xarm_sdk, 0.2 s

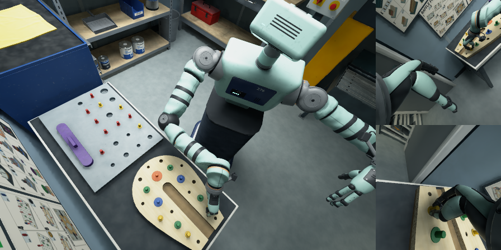R 595 11 46, 0 0 -100, 96 28 0, 5, tips 13 30 104, 18 48 105, 3 45 105. L 459 307 322, 0 0 -100, -91 42 0, 81, tips 13 10 103, 18 -89 104, 3 -90 105. Base. Camera 743 -134 794, -54 -8 -84, -34 93 13
right.set_servo_cartesian([594.8, 11.0, 46.1, -179.8, 0.1, 106.3])
right.set_gripper_position(50)
right.move_thumb(13.1, 29.7, 104.2)
right.move_index(17.6, 48.5, 104.8)
right.move_middle(3.1, 45.5, 105.5)
left.set_servo_cartesian([459.1, 306.6, 322.3, 179.9, -0.1, -115.0])
left.set_gripper_position(850)
left.move_thumb(12.7, 10.3, 103.3)
left.move_index(17.8, -89.0, 104.3)
left.move_middle(3.4, -89.5, 105.2)
base.move(0.0, 0.0, 0.0)

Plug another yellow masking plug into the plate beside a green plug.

right.set_servo_cartesian([595.2, 11.0, 47.4, -179.8, 0.1, 106.3])
right.set_gripper_position(0)
right.move_thumb(13.2, 30.7, 104.2)
right.move_index(17.6, 47.5, 104.8)
right.move_middle(3.5, 44.1, 105.0)
left.set_servo_cartesian([459.1, 306.6, 322.1, 179.9, -0.1, -115.0])
base.move(0.0, -0.1, 0.0)
